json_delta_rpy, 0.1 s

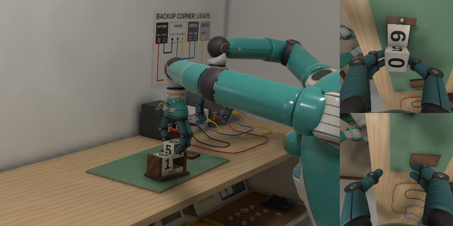R 417 -339 160, 0 0 -100, 96 -29 0, 59, tips 0 -39 145, 12 38 147, -12 38 147. L 514 -173 103, -2 1 -100, 83 -55 -2, 40, tips 0 29 145, 12 -28 146, -12 -28 146. Camera 209 1465 564, 19 -96 -21, -98 -20 5

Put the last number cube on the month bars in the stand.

{"left": {"grip": 0.20}}
